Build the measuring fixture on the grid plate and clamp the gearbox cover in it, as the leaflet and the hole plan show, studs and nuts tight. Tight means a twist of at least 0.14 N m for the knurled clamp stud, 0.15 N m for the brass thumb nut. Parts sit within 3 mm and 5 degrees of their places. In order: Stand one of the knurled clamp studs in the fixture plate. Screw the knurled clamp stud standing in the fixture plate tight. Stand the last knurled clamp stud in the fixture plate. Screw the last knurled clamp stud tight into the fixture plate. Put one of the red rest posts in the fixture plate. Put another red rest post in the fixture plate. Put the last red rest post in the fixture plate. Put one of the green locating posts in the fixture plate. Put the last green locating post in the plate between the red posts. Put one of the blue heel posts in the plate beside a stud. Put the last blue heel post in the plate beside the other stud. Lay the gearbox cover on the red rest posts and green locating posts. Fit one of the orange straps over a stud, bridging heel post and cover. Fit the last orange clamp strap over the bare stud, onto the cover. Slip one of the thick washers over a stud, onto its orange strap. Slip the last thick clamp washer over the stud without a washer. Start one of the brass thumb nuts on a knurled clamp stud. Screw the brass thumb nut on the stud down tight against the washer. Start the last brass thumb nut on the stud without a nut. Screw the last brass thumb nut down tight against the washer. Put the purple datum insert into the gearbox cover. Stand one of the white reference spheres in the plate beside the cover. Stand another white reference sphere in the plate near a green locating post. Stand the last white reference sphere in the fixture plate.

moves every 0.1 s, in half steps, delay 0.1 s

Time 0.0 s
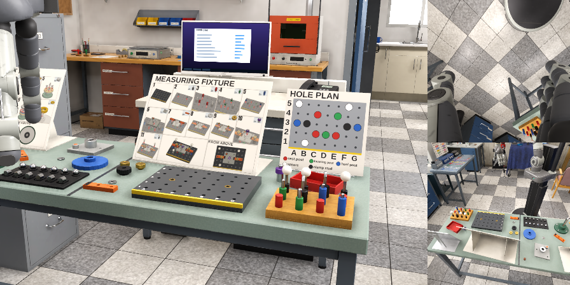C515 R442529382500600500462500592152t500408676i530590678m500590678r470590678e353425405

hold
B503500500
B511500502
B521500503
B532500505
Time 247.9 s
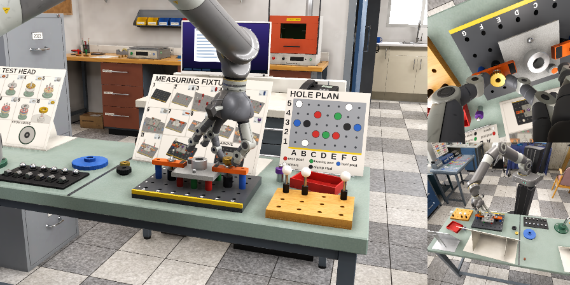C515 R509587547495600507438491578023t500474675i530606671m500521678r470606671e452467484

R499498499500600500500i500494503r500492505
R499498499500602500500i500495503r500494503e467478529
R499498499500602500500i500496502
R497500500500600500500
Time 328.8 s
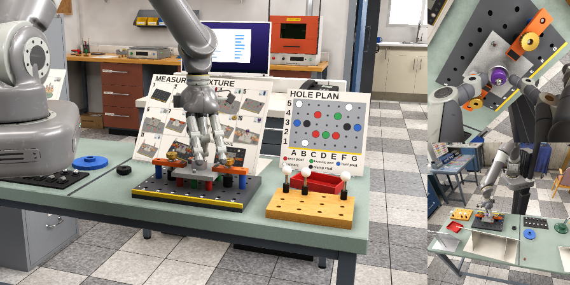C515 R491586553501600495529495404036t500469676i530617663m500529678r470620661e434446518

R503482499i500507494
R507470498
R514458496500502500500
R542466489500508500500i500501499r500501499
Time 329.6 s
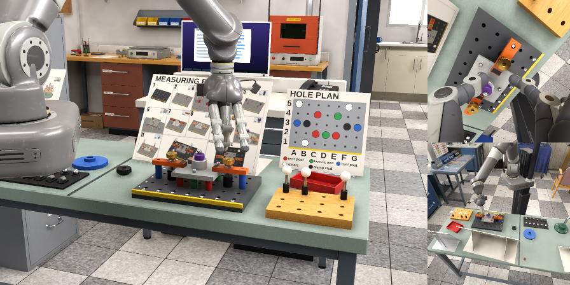C515 R511578548500600496515496401036t500469676i530624657m500529678r470624657e443447515

R601496471504524499500
R601500471503524499500
R599502475503524499500
R595512475503522499500
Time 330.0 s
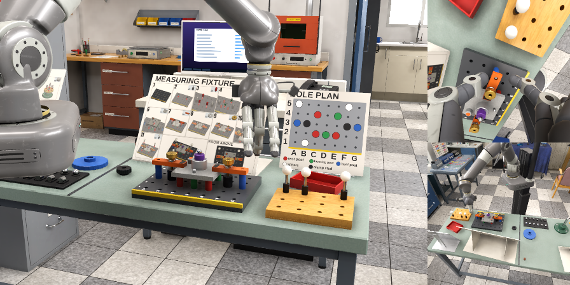C515 R533578542499600498496498400036t500469676i530624657m500529678r470625657e456454516

R589528473503520499500
R564556479503514499500
R531582489
R510582497
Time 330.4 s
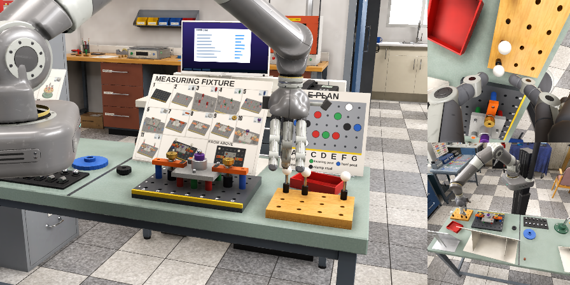C515 R547590538498600499486499401036t500469676i530624657m500529678r470625657e468466517

R502568501501500496500
R500548500
R497532501
R497518501
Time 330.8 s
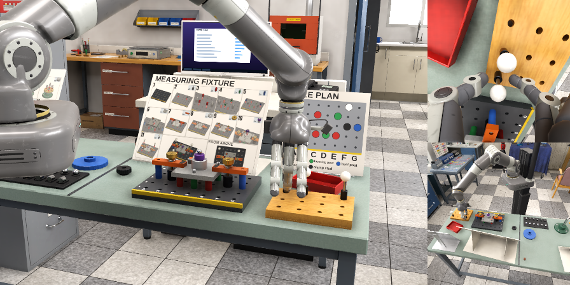C515 R548601538500600499486499401036t500469676i530624657m500529678r470625657e471473519

hold
hold
R498498499t500501500m500498500
R498498499t500505500m500495500
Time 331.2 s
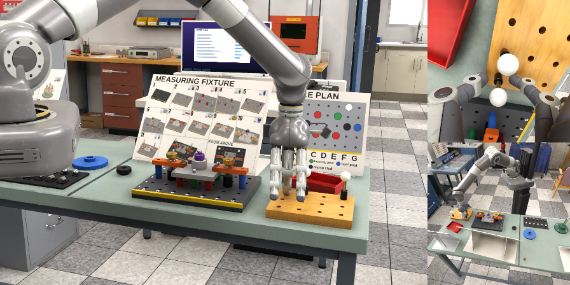C515 R547602538500600500486500401036t500469676i530624657m500529678r470625657e471473519

hold
R500498500t500505500m500495500
Rt500505500m500495500
Rt500505500m500495500
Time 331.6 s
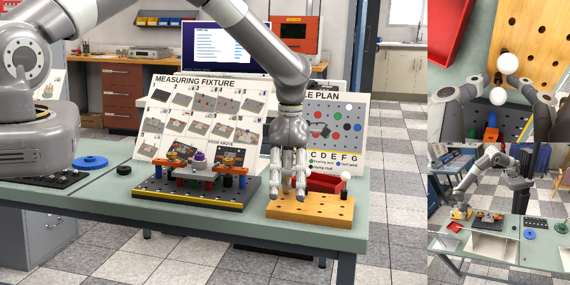C515 R547602538500600500486500401025t500474676i530624657m500523678r470625657e471473519

Rt500505500m500495500
Rt500505500m500495500
Rt500505500m500495500
Rt500505500m500495500
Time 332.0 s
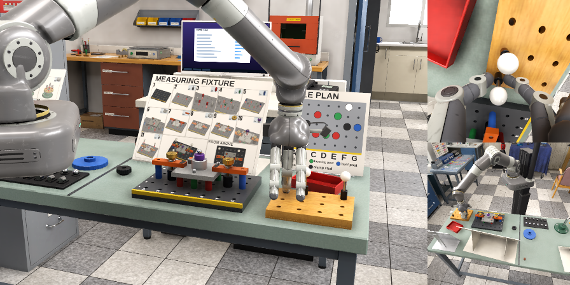C515 R547602538500600500486500401014t500480676i530624657m500517678r470625657e471473519

Rt500501500m500499500
Rt500505498i500498502m500491496r500497503
Rt500510495i500496504m500482492r500494505
Rt500515494i500493506m500477489r500493506
Rt500514494i500492506r500492506
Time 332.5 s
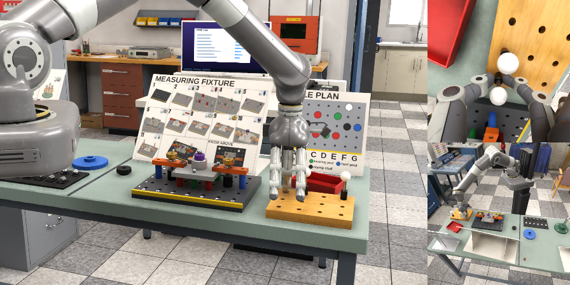C515 R547602538500600500486500401010t500482675i530622659m500515678r470621660e471473519

Ri500492506m500477490r500492506
Ri500492506r500492506
Ri500492505r500492505
Ri500492505r500492505
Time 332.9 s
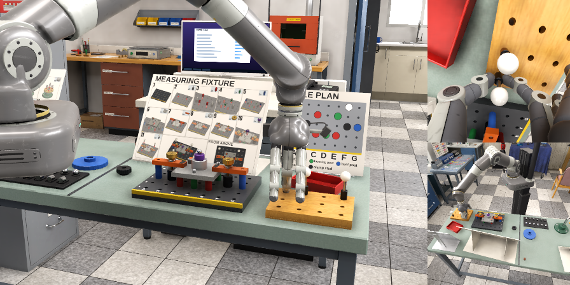C515 R547602538500600500486500401010t500482675i530612666m500515678r470612667e471473519

R500498500i500492505r500492505
R501488498i500492505r500492505
R501476496i500492505r500492504
R499456497i500491504r500493503
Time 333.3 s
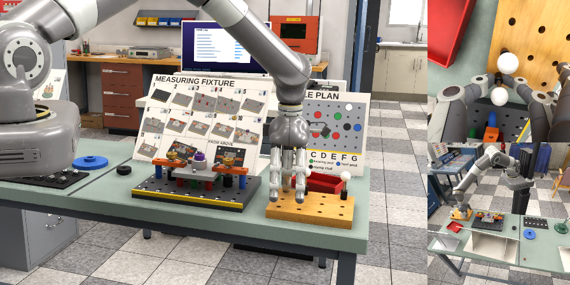C515 R547600538500600500486500401010t500482675i530603672m500515678r470602673e470471518

R492440499r500495502
R470422502500496500500i500496502r500496502
R440418503499488502500
R406440504497480501500
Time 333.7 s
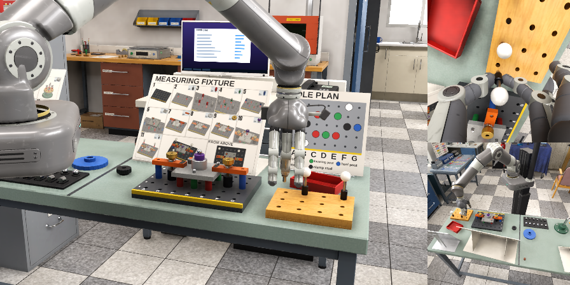C515 R543586538500600500488500401010t500482675i530595676m500515678r470596676e462459515

R379472503497474501500
R367492506497472501500
R367496508497470501500
R367498506497470501500
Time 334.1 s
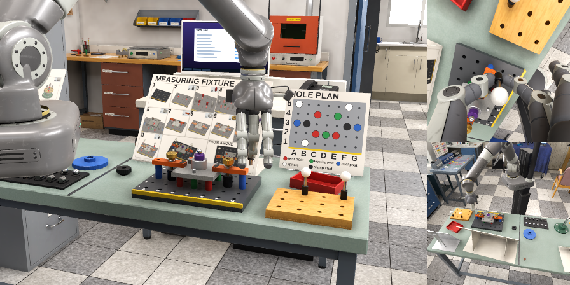C515 R517580539501600499508499400010t500482675i530595676m500515678r470594676e445444511

R370498504496470501500
R368498504496470501500
R367500506497472503500
R373516506497472501500
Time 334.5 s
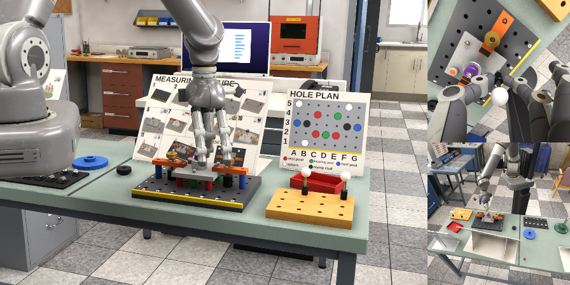C515 R488580540502600498531497405010t500482675i530595676m500515678r470594676e430436506

R388534506497476501500
R425556504499484502500
R462570500
R487558496499498502500
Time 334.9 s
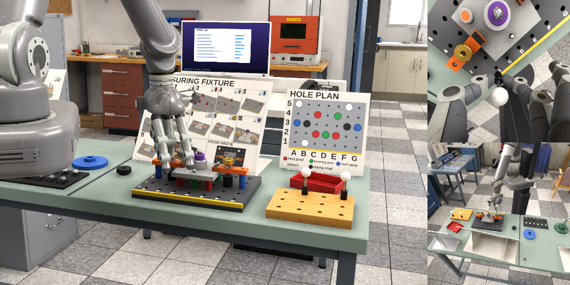C515 R467589541502600497545496411010t500482675i530595676m500515678r470594676e426438510

R497536497
R498514499
R500504500
hold
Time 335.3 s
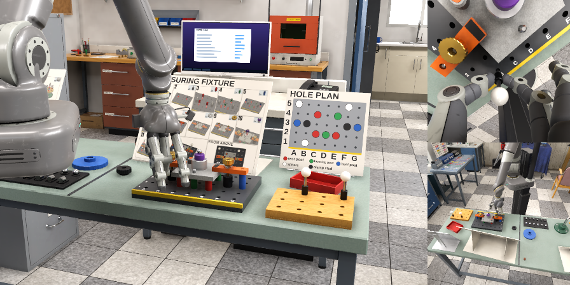C515 R466596541501600496545496411010t500482675i530595676m500515678r470594676e428440513

hold
hold
R501502498
R501506498501500498500
R500510500
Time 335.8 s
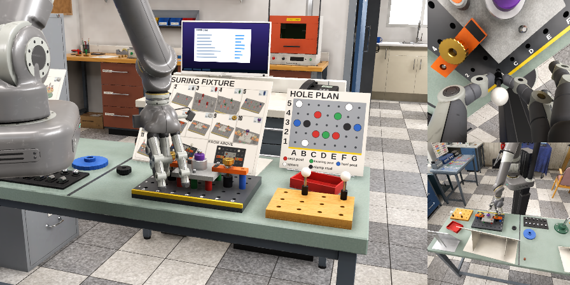C515 R466597541501600497545496411010t500482675i530595676m500515678r470594676e428441514

R500510500
R500510500
R500510500
R500510500
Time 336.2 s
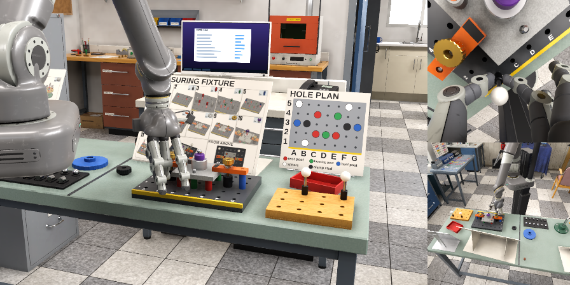C515 R466599541502600497545496411010t500482675i530595676m500515678r470594676e429442515

R500510500
R500510500
R501510498
R501512498
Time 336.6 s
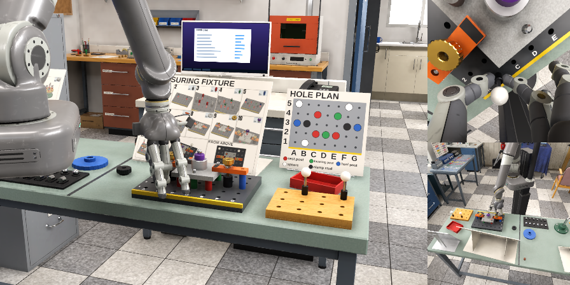C515 R466601541502600497545496411010t500482675i530595676m500515678r470594676e430444517

R498510499
R500498500
hold
hold
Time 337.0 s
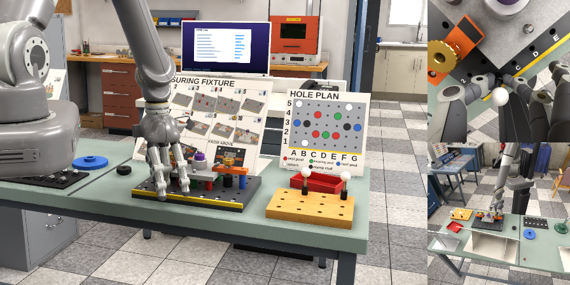C515 R466602541502600497545496411010t500482675i530595676m500515678r470594676e431444517

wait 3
Rt500509496m500484493
Rt500503499m500495498
R498500499t500499500m500501500
Rt500498500m500502500
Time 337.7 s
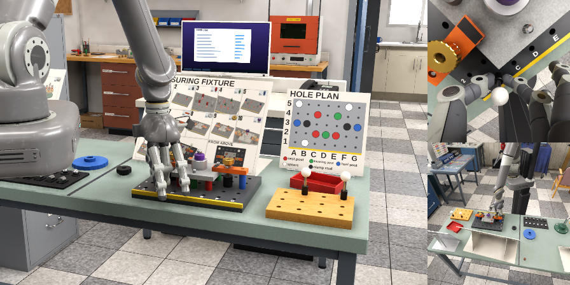C515 R466602541502600497545496411011t500481675i530595676m500516678r470594676e430444517

Rt500497500m500503500
Rt500495500i500502499m500505500r500502499
Rt500488500i500515492m500512500r500515492
Rt500491500i500517491m500510500r500520489
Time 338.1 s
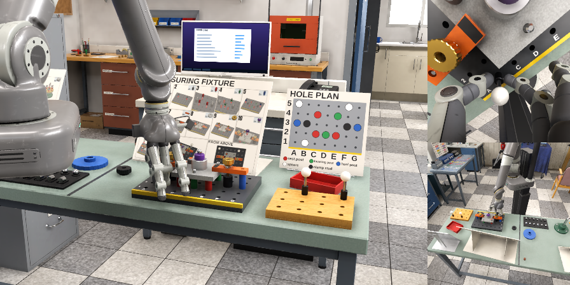C515 R466602541502600497545496411023t500476675i530599675m500522678r470598675e430444517

Ri500516490r500522486
Rt500497500i500514490r500516489
R502498501i500512490r500511491
R502488501i500510492
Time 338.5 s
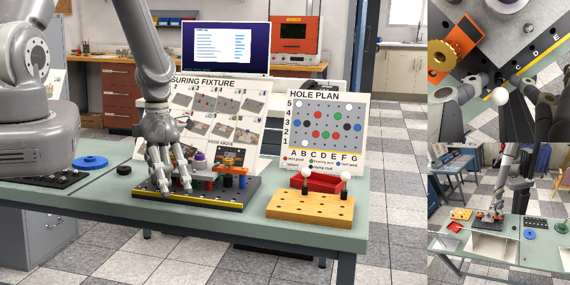C515 R466602541502600497545496411036t500469675i530619662m500529678r470622659e430444517

R502474501i500506495r500502498
R500454500r500505496
R502434501r500505496
R511414499
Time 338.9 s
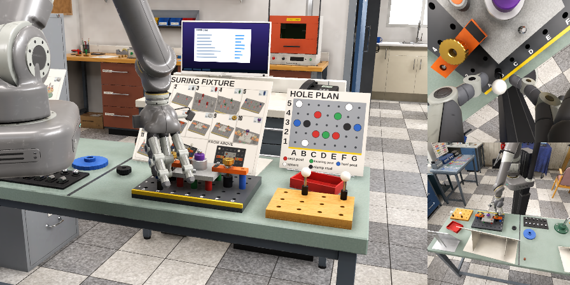C515 R466592541502600497545497411037t500469675i530625657m500529678r470624658e426438510

R527408496500504500500
R569442490500512500500r500501499
R611480483497518501500
R632500484499524502500
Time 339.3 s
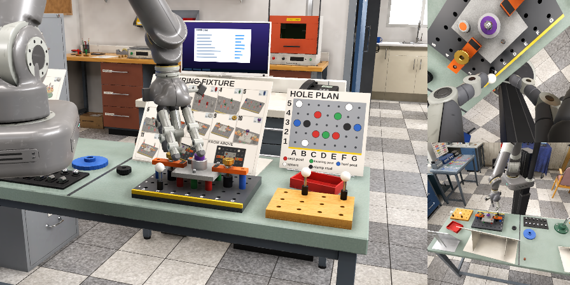C515 R480579539502600497538496408037t500469675i530625657m500529678r470623658e428434504

R634500486502526501500
R628498482502528501500
R628500482500528500500
R632502484501528498500
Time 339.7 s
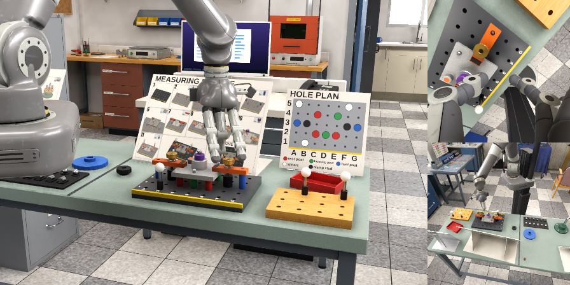C515 R509579535500600497518497402037t500469675i530625657m500529678r470623658e443442509

R632500484503528499500
R628498484503526499500
R626498484503526499500
R625498485503528499500
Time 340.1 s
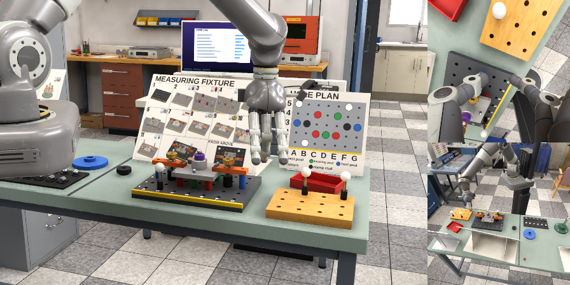C515 R538579532499600498497498400037t500469675i530625657m500529678r470623658e459454512

R627496486503528499500
R628498484503528499500
R625502485503526497500
R612508487503520497500
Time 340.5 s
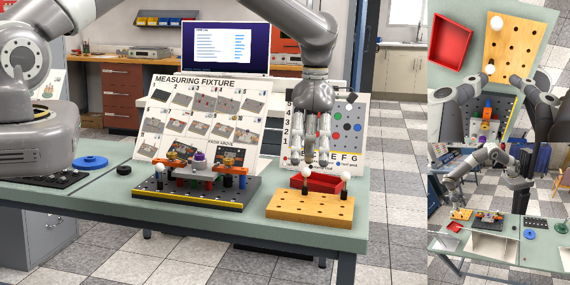C515 R566579528499600499476499403037t500469675i530625657m500529678r470623658e477471511

R601510490503514497500
R578532493501508498500
R543572498501504498500
R516594503
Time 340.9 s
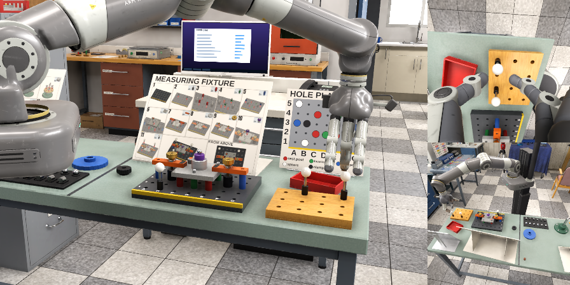C515 R582587527498600499469499405037t500469675i530625657m500529678r470623658e490490506

R503578503
R497554501
R497536501
R497524503
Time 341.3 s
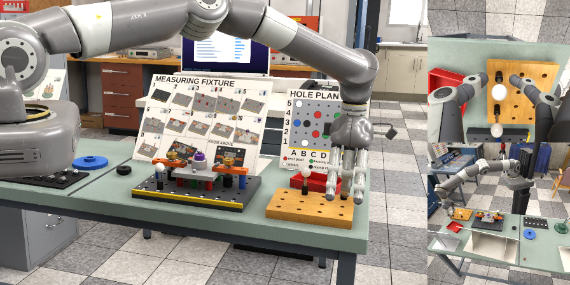C515 R582600527499600500469499405037t500469675i530625657m500529678r470623658e492497507

hold
hold
hold
hold
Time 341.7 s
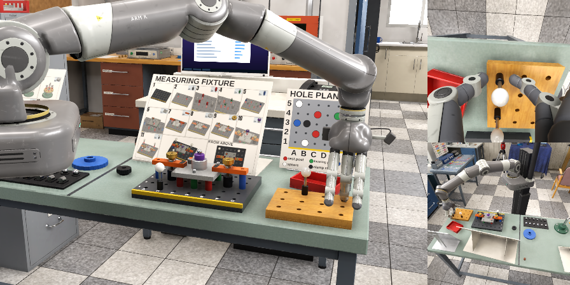C515 R582602527500600500469500405037t500469675i530625657m500529678r470623658e492498507

R497500497t500504500m500495500
R495500496
R494500498m500495500
Rt500504501m500495500
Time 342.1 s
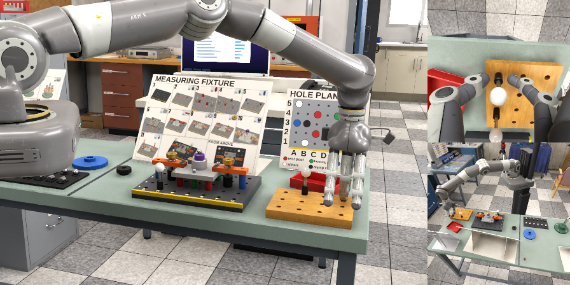C515 R581602527500600500469500405029t500472675i530625657m500525678r470623658e491496507

Rt500504501m500495500
Rt500504500m500495500
Rt500505500m500495500
Rt500506500m500495500
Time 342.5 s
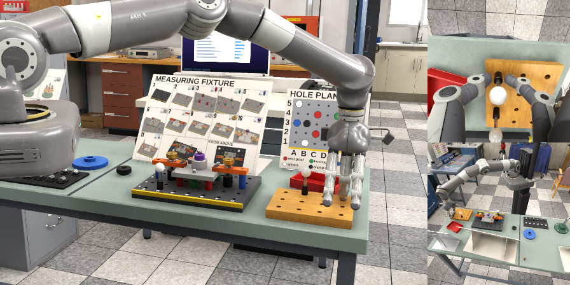C515 R581602527500600500469500405019t500476676i530625657m500519678r470623658e491496507

Rm500495500
Rt500505500m500495500
Rt500503499m500496499r500501499
Rt500508497i500496504m500488495r500499501
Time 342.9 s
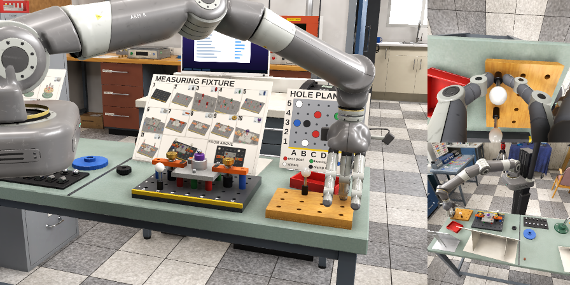C515 R581602527500600500469500405013t500480676i530625657m500516679r470623658e491496507

Rt500513494i500493506m500479490r500495504
Rt500515494i500493506m500477489r500491507
Rt500515494i500492506m500477489r500491507
Ri500492506r500492506
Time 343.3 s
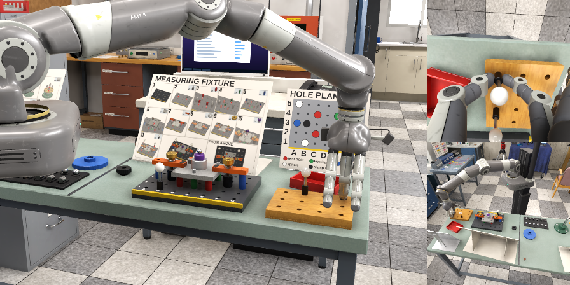C515 R581602527500600500469500405010t500482675i530617663m500515678r470615665e491496507

Ri500492506r500492505
Ri500492505r500492505
Ri500492505r500492505
R500496500i500493504r500492505
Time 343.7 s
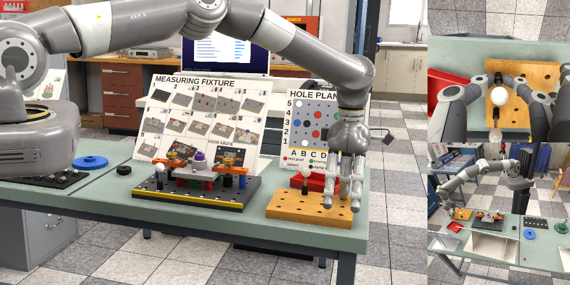C515 R581602527500600500469500405010t500482675i530607670m500515678r470606671e491496507

R500488500i500493504
R501478498
R499460497i500495502
R496440501
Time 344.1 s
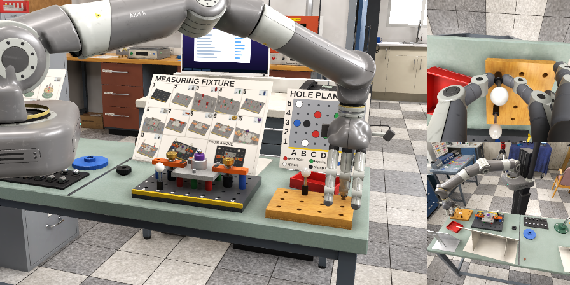C515 R581597526500600500469500405010t500482675i530600674m500515678r470600675e491493507

R480416510500492500500i500497501
R461406521500482500500i500496502
R430426539499462502500
R403458556497444501500
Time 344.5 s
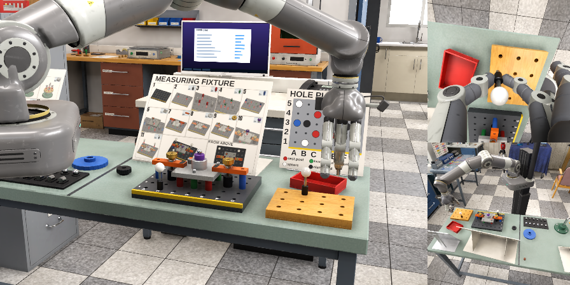C515 R573580531500600500484500401010t500482675i530596676m500515678r470600675e482477509

R390482568496436501500
R386494573496432501500
R385500571497432501500
R386498567497434501500
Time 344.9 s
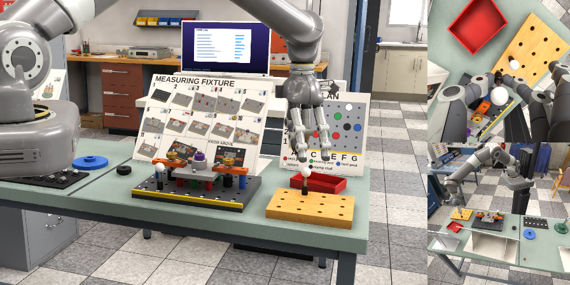C515 R548578547501600499534498406010t500482675i530595677m500515678r470600675e466462514

R387496565497434501500
R390502564497436501500
R401526561497440501500
R416552556497448501500
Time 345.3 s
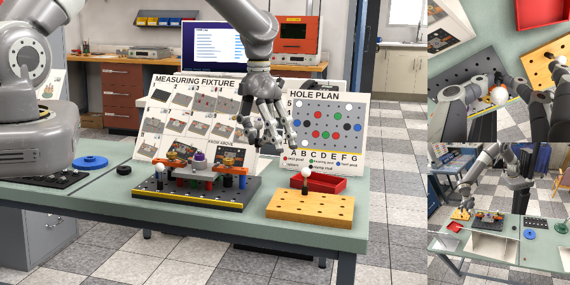C515 R524580561502600498574497433010t500482675i530595677m500515678r470600675e455455517

R445570538499468502500
R473574518502488501500
R490556505
R496534499
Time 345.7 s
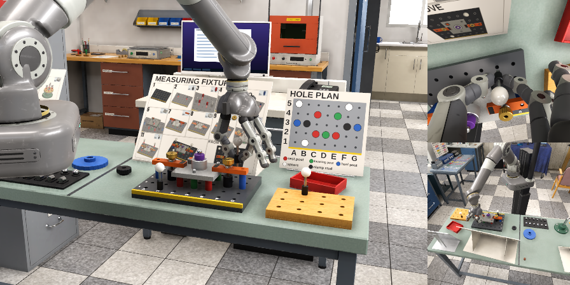C515 R516594566502600498584497445010t500482675i530594677m500515678r470600675e455461522

R498514499
hold
R501500498500500500500
hold
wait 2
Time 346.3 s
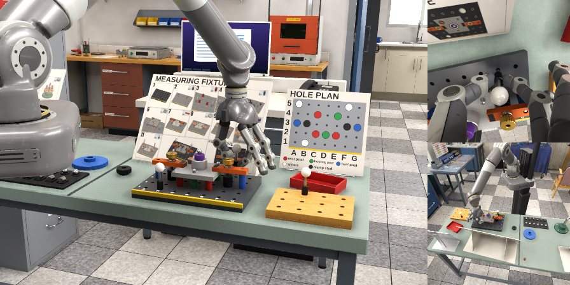C515 R516596566502600498584497445010t500482675i530595677m500515678r470600675e456462522

R500502500501500498500
R500506500
R498510499501500498500
R500510500
R500510500
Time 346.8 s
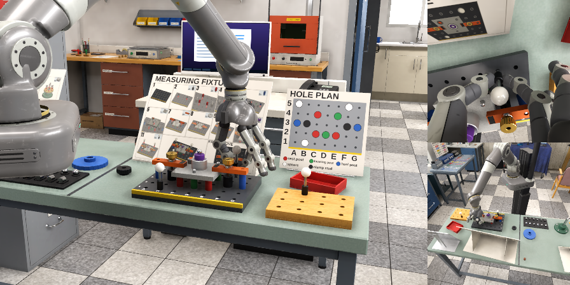C515 R516598566503600498583496445010t500482675i530595677m500515678r470600675e455462523

R500510500
R499510497
R501510498
R500510500
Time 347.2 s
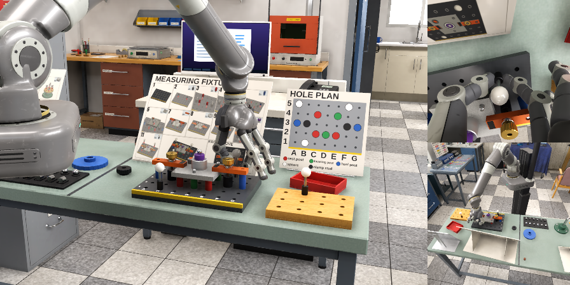C515 R516600566504600498584496445010t500482675i530595677m500515678r470600675e456464524

R500510500
R498510499
R500510500
R500498500
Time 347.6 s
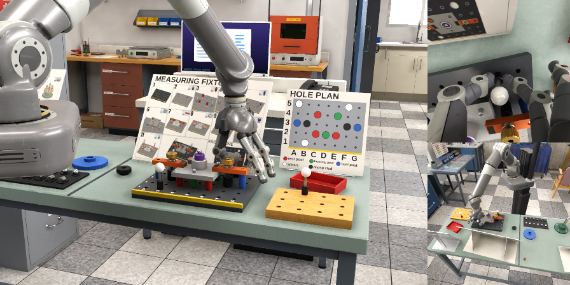C515 R516602566504600498584496445010t500482675i530595677m500515678r470600675e457465524

hold
hold
hold
hold
